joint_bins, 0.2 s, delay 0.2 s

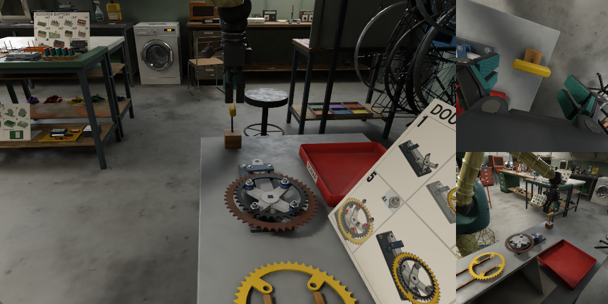R joints 151 5 -2 92 -4 -59 52, 779 -288 1043, 0 0 -100, 81 58 0, 112. Torso joints 505. Base. Camera 75 -714 1312, 74 47 -48, 53 -85 0

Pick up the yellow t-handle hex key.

124 128 128 131 128 136 128 227 128 128 128 128
